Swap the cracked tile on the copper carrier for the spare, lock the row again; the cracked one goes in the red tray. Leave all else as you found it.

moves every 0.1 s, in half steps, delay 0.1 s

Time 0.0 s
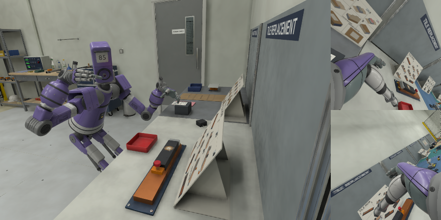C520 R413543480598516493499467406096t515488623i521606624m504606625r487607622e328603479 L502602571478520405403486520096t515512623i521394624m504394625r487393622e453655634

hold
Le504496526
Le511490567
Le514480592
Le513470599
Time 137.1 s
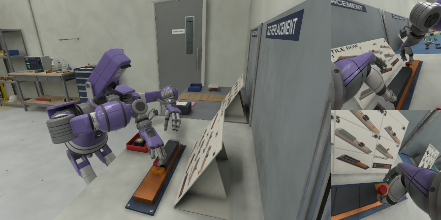C520 R484621418502600500554499416044t515517624i523576625m506577625r490540565e400578408 L500612469482585450453538580086t515504624i524403626m507403625r490460566e498600585

R445480467505474482500t500495500e397514462
R441488467504472480500e384518466
R441488467503470478500
R440488465503470478500r500500501
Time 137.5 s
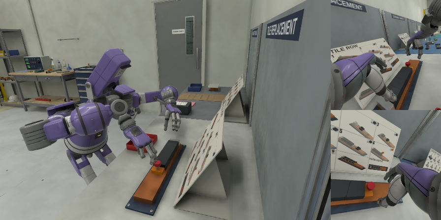C520 R473616412515599503567492426060t515509624i523584625m506584625r490540565e380580401 L500612468482585450453538580086t515504624i524403626m507403625r490460566e498600585

R442492464506472479500
R442490464505472477500
R445490465504472480500
R450492470503476482500
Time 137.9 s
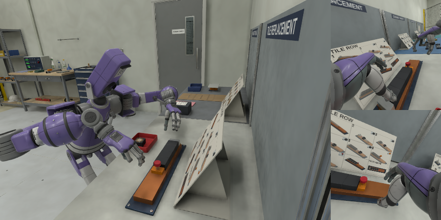C520 R461613405529595511579482442060t515509624i523584625m506584625r490540566e355588399 L500612468482584450453538580086t515504624i524403626m507403625r490460566e498600585

R465494478504482486500
R479498486503488491500
R489498493
hold
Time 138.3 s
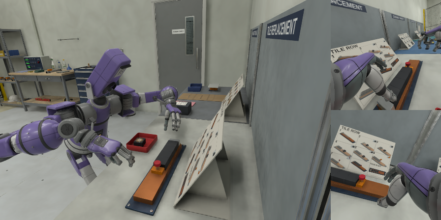C520 R453612401537591517584474453060t515509624i523584625m506584625r490540566e342592402 L500612468482585450453538580086t515504624i524403626m507403625r490460566e498600585

R500500500
hold
hold
hold
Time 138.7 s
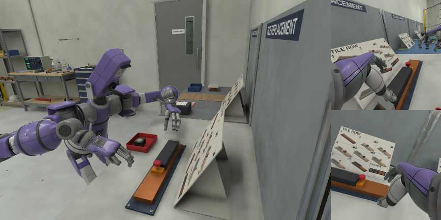C520 R453611400538591517585474453060t515509624i523584625m506584625r490540566e341592402 L500612468482585450453538580086t515504624i524403626m507403625r490460566e498600585

hold
hold
hold
hold
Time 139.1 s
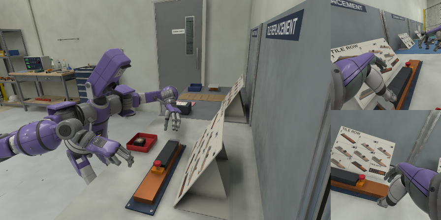C520 R453611400538591517585474453060t515509624i523584625m506584625r490540566e341592402 L500612468482585450453538580086t515504624i524403626m507403625r490460566e498600585

done
